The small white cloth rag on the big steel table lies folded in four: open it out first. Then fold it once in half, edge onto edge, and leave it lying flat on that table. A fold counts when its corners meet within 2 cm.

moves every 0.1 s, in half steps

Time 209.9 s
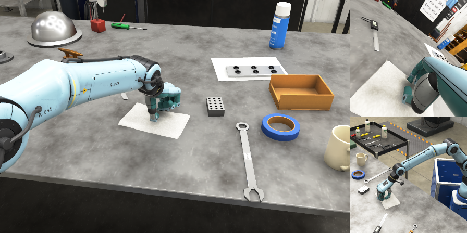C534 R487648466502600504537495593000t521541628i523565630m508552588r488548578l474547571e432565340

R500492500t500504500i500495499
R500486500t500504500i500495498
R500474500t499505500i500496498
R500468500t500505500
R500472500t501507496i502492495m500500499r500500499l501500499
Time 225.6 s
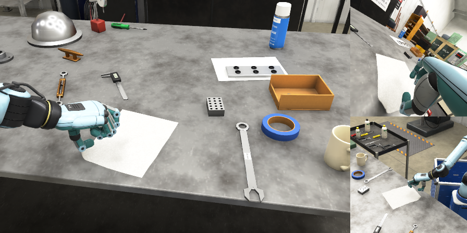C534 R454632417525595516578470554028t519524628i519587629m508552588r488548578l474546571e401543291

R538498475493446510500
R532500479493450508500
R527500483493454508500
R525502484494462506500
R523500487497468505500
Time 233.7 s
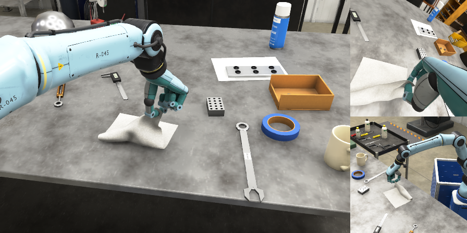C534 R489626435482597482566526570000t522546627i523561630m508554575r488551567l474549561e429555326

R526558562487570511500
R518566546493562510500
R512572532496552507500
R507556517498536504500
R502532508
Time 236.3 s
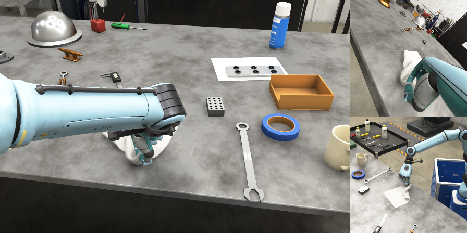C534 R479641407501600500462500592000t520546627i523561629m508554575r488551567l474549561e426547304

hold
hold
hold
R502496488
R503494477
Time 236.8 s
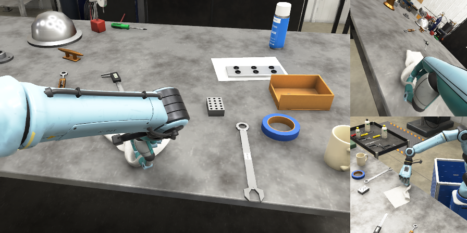C534 R479642407500600500459500591000t520546627i523561629m508554575r488551567l474549561e427547305

R503498470
R502508471
R500510479
hold
hold
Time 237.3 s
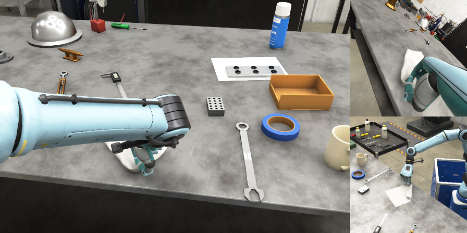C534 R479643401500600500459500591000t520546627i523561629m508554575r488551567l474549561e426547302

hold
Rt503519489
Rt502511493i502491492m500500502r500499502l501499502
R502498501t501494500i499510498m500499505r501496504l501499504
R502496501t500484499i497520500m500497510r500497510l501498509
Rt500479502i497524500m500499510
R500494500t499486501i497517501
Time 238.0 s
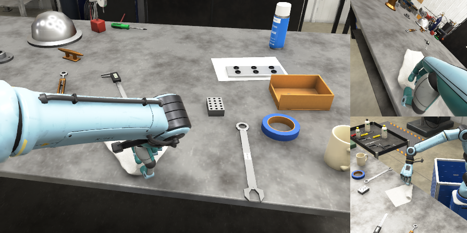C534 R480642401500600500459500591015t520533627i520579629m508551584r488548576l475547569e426547302

R500492500t499493501i499507500m500501504r500500503l500500502
R500488500l500499501
R500482500
R498474499
R498462499
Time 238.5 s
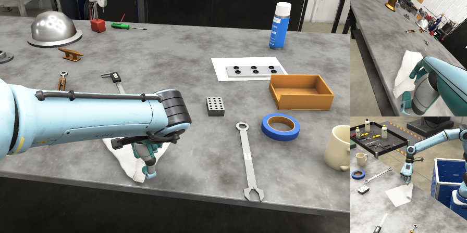C534 R480640401500600500459500591026t519526628i520586629m508552588r488548579l474546571e425546301

R498454504500498500500
R493462526500492500500
R487476554500486500500
R479492584500478500500
R474500607500474500500
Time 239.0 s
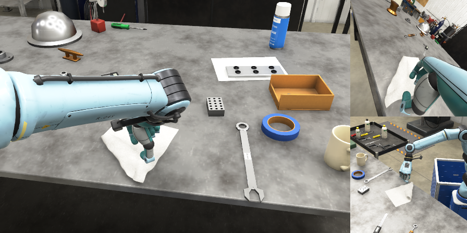C534 R478633408500600500453500588026t519526628i520586629m508552588r488548579l474546571e426547305

R472508619500470500500
R470516618502470501500
R477524597502474501500
R484528568502480501500
R491520538
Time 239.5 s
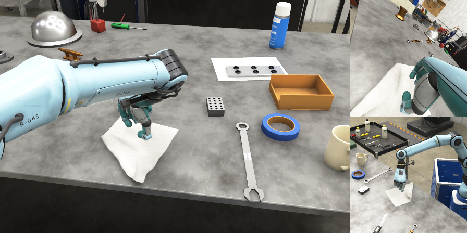C534 R472636431500600500436501577026t519526628i520586629m508552588r488548579l474546571e434556323

hold
hold
R500502500
hold
hold
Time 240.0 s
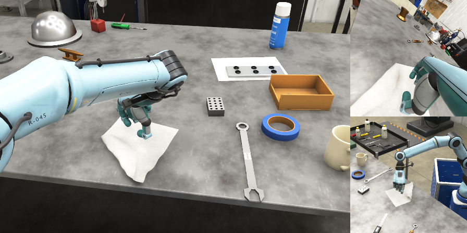C534 R472637433500600500435500576026t519526628i520586629m508552588r488548579l474546571e434557325

R511516508502500501500
R524532518503500504500
R529548522
R525546520
R516538513
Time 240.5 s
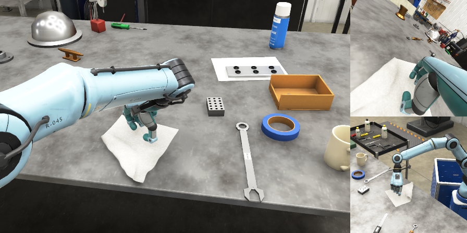C534 R475643436499600501435498576026t519526628i520586629m508552588r488548579l474546571e438561329

R508528507
R503518504
R501512503
R506506506
R512504511
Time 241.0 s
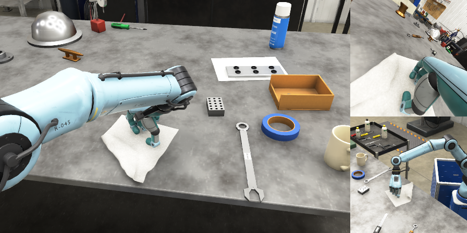C534 R477648437499600501435498576026t519526628i520586629m508552588r488548579l474546571e440562331

R522504523
R530502532t500500501
R536502538i500500501
R538502539
R534504534
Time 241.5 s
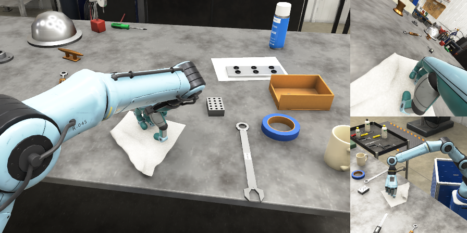C534 R483648443499600501435498576025t520526628i520586629m508552588r488548579l474546571e445568337

R525504525
R515504515t500499500
hold
hold
Rt500499501
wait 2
R500500500
R498496499
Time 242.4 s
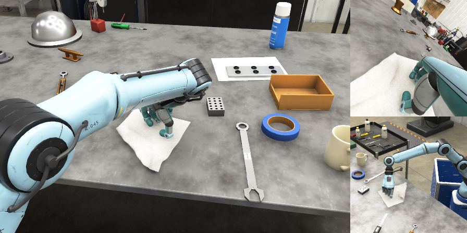C534 R486648447499600501435498576025t520526628i520585629m508552588r488548579l474546571e447571340

R494492494
R486488488
R470490475
R458494464
R452498458t500501500
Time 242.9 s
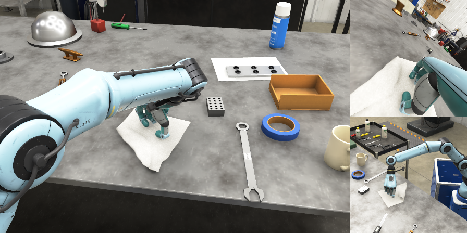C534 R482646443499600501435498576026t520525629i520586630m508552588r488548579l474546571e444567336

R452498458
R456500463
R460498465t500500499
R462500466
R463500467
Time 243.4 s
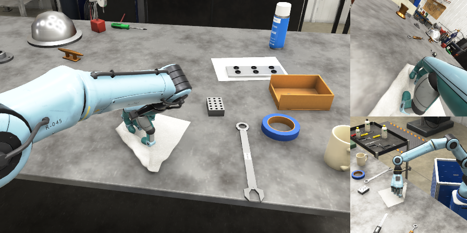C534 R473646435499600501435498576025t520526628i520586630m508552588r488548579l474546571e437560329

R474500477
R486498488
hold
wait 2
R500500500
R494500494
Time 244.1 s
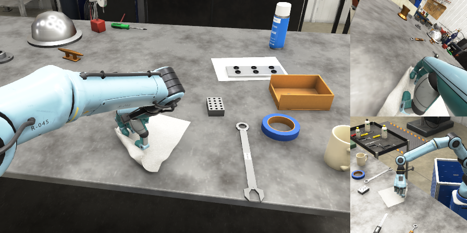C534 R470646432499600501435498576026t520526628i520586630m508552588r488548579l474546571e435558326

R483500484
R472498476
R466498470
R464498469
R466498470
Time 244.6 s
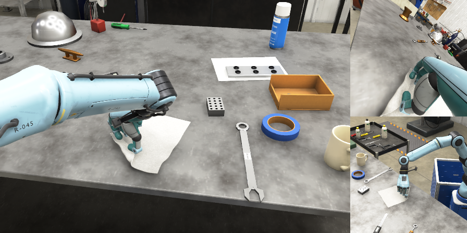C534 R464646428499600501435498576026t520526628i520586630m508552588r488548579l474546571e431555322

R474498477
R483500484
hold
hold
R500500500
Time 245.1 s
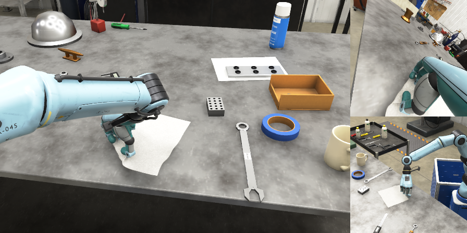C534 R461646425499600501435498576026t520526628i520586630m508552588r488548579l474546571e428553318

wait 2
R496498495
R492494493
R492482493
R498472499
R512464511
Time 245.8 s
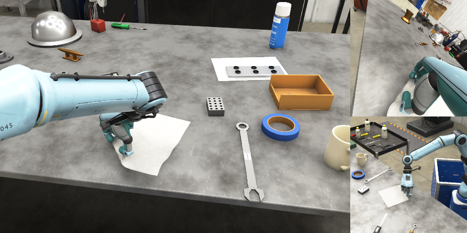C534 R460644424499600501435498576026t520526628i520586630m508552588r488548579l474546571e427552317

R530466525
R544480537
R547494539
R534504530
hold
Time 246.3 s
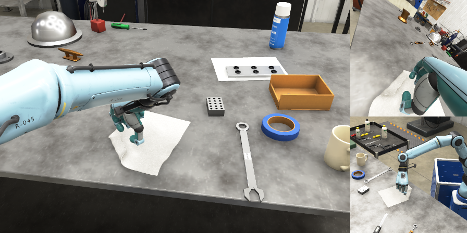C534 R467640430498600501435498576026t520526628i520586630m508552588r488548579l474546571e432556323

hold
hold
hold
R492504493500514500500t500503500i500496499
R486508488500528500500t501507500i501495499
R481514485500540500500t501510500i501495500
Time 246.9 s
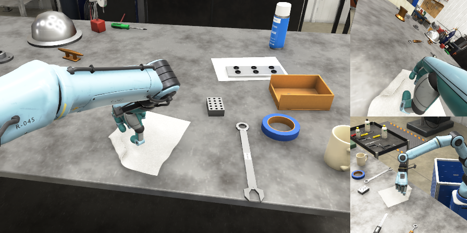C534 R467641430499600501440498580021t520528628i520583629m508552588r488548579l474546571e431555321

R482520488501542498500t500503500i500495500
R484522491501530498500i500496500
R488522493t500499500i501496500
R490518493t500501500i500497500
R486514492t500504500
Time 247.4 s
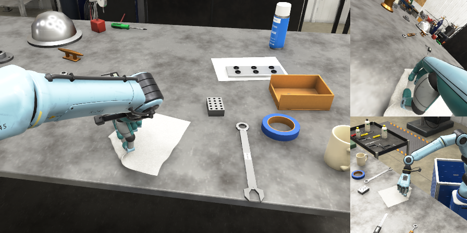C534 R464645429499600502456498590014t520532628i521577629m508552588r488548579l474546571e426551316

R477508488500500500500t501506498i501494498m500500499r500500499l501500499
R467504485t501512495i502489495m500500496r500500496l501501497
R462500482t501512495i502487494
R459500480t501507498i501493498m500500496r500500496l501501497
R460500481t500501501i500499501m500500496r500500497l501501497
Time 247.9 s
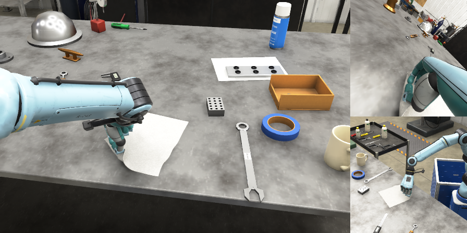C534 R458646425499600502456498590000t522546623i523564624m508552584r488548575l475547568e422550313

R464500483t499498502i499502503m500500496r500500497
R474500488t499498503i499501503m500500496r500501497l500500497
Rm500500496r500501497l500500497
Rm500501497l500501498
Ri500500501m500500501r500502499l500501500
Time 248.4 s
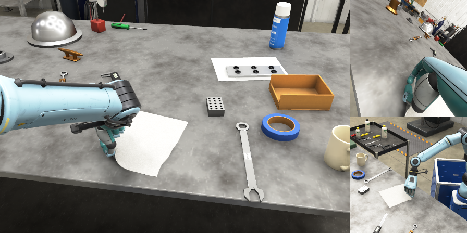C534 R453646423499600502456498590000t521544627i522565628m508552577r488548570l475548563e420548310

Rm500500503r500501501l500500502
Rm500499505r500500503l500499503
Rt500500501m500500504r500499503l501499503
R498498499t500498501i500502501
R495494497t499492501i498509501m500500503r500500502l500500502
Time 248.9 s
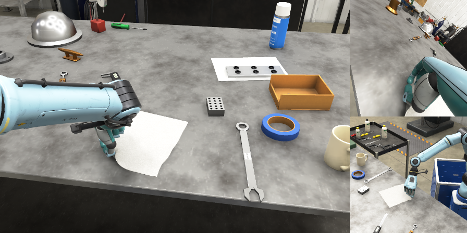C534 R453646423499600502456498590000t521544628i522566629m508552583r489549573l475548567e420548310

R495484497t499486502i498517501m499499504r500499503l500499503
R501470498t499485501i497517500m499499504r500498504l500498503
R515462506t500489501i499511499m500500503r499500502l501499503
R533464515t500494500m500501502r499500502
R548476524t500498499
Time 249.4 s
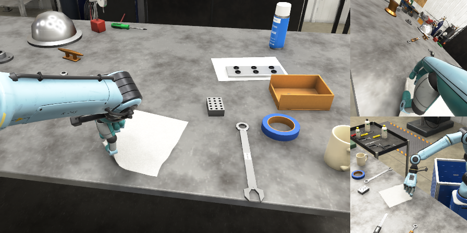C534 R454641423499600502456498590024t520526629i520585629m507551588r488548577l475546571e420548309

R555490528
R548498524
R529502513
hold
hold
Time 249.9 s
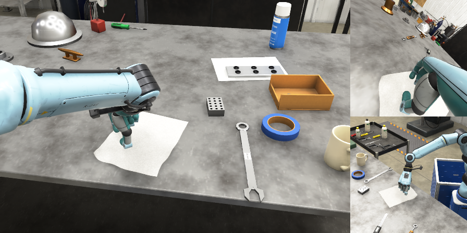C534 R463639428499600501456498590025t520526628i520585629m507552588r488547578l475546571e424550314

hold
hold
R497496494500514500500
R494492485500528500500
R489490478500546500500
R488490475500558500500
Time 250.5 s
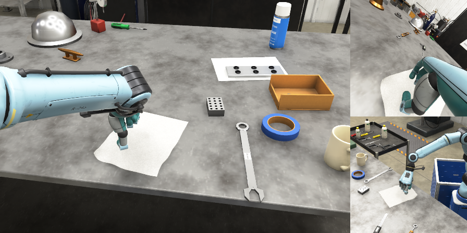C534 R462639425499600501473499596025t520526628i520585629m507552588r488547578l475546571e421548310

R486492475500566500500
R488492475498568499500
R486496475498568499500
R487496477499566497500
R487498477499564497500
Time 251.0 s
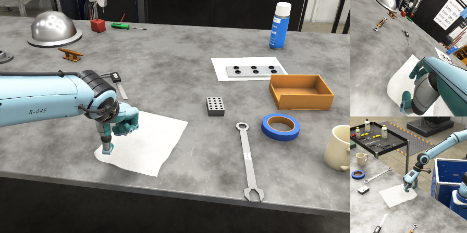C534 R459638420499600501522500598025t520526628i520585629m507552588r488547578l475546571e412544299

R488500480499560497500
R488502480498558499500
R490504481498558499500
R490508481498556499500
R493510483498546499500
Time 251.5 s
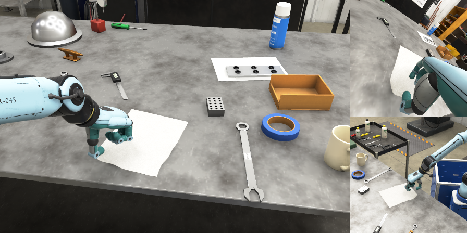C534 R457638416499600500560500580025t520526628i520585629m507552588r488547578l475546571e406542294

R494512485499534497500
R498510492
hold
hold
hold
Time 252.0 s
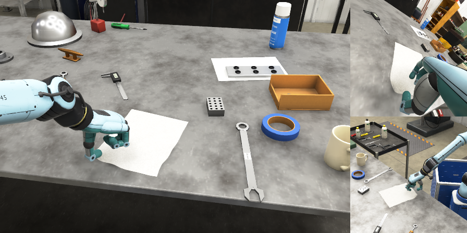C534 R456640414500600500569500572025t520526628i520585629m507552588r488547578l475546571e405543293

R499520497503500499500
R499540497505500496500
R499548497505500496500
R499540497e503498511
R499526497
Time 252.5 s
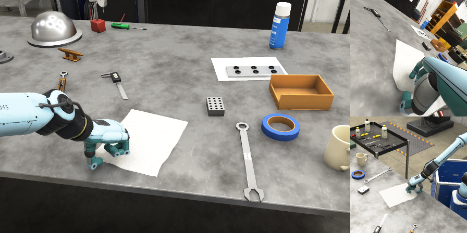C534 R456646414502600502569497572025t520526628i520585629m507552588r488547578l475546571e406543295

R498518499
R500510500
hold
hold
R504506502t500501501i500499501
R504506505t501504501i500496501
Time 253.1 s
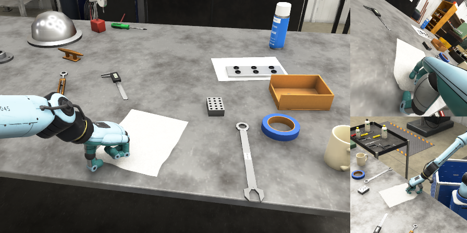C534 R456648414502600502569497572024t519526627i520584629m507552588r488547578l475546571e406543296

R506506506i500496501
R506508506t501504500i501495500
R506508506i501495500
R506508506t500502500i500495500
R506508506t500502501i500496501
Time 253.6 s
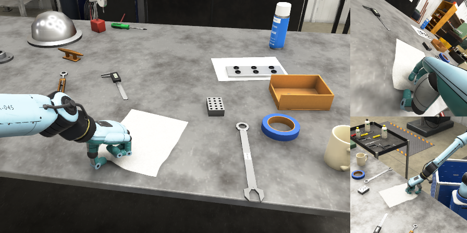C534 R457648415502600503569496572016t520531627i521577629m507552588r488547578l475546571e407543297

R506508506t500503501i500496501
R506508506t500504501i500496501
R508508507t500504501i500496501
R508508507t500504501i500496501
R506508506i500496501
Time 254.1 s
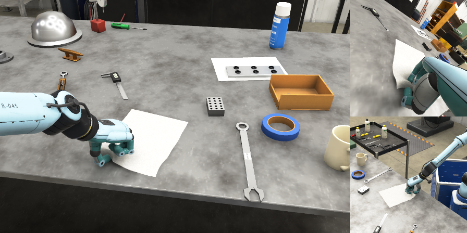C534 R459648417502600503569496572007t520536628i522570629m507552588r488547578l475546571e407543298

Rt500503500i500496501
Rt500503500i500496501
R502508501t500504500i500496501
R500506500t500504500i500496501
R501504498t500504500i500496501
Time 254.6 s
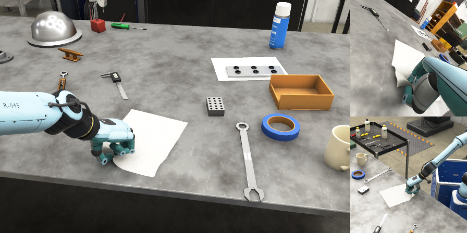C534 R459648417502600503569496572000t520541628i522563629m507552588r488547578l475546571e408543299

R501502498t500504501i500497501
R501496498t501504500i501497500
R500490500t501505500i501496500
R500478500t501506499i500500501
R500468500t501502499i500499500
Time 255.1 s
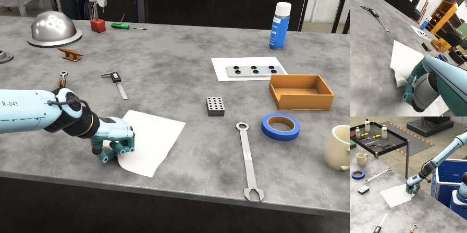C534 R459647417502600502569497572000t520544629i523562631m507552588r488547578l475546571e407543298

R500472500t501510495i501492495m500500498r500501499l500500499
Rt503516490i503484489m500500496r500500497l500500497
Rt504522486i504480485r500500496l501500497
Ri504481486m500500496l501501497
Rm500500496r500500497l501501497
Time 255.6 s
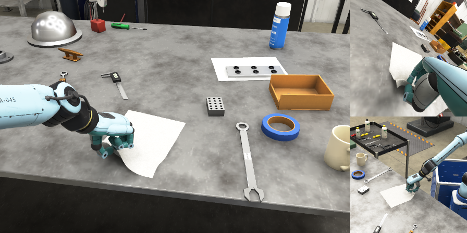C534 R459643417502600502569497572000t520545628i523561629m507552583r488548574l475547567e407543297

Rt503521488m500500496r500501497l501501497
R501486503500496500500m500500496r500501497l500501497
R504460509499490502500m500500496r500501497l500501497
R509436521496482503500r500501497
R515426535493476505500m500500497r500501497l500501497
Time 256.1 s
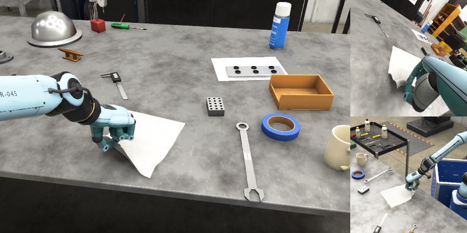C534 R460636419502600501564498577000t520545628i523561629m508552577r488549569l474548563e407542296

R521428550489470508500m500501497
R525438563485466510500r500501498l500501498
R530450575484462512500r500502499
R533464586482460513500
R536480590478458511500r499502499
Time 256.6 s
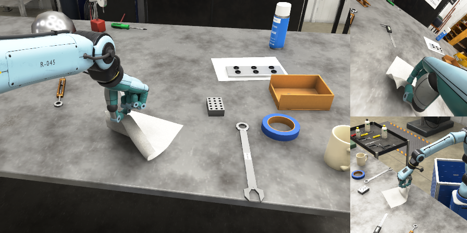C534 R466625433495599489542512590000t520545628i523561629m508553575r488551567l474550561e414546310

R536494592476458510500
R536510590477460508500
R533524586480462507500
R529540577481464506500
R525554568485466503500
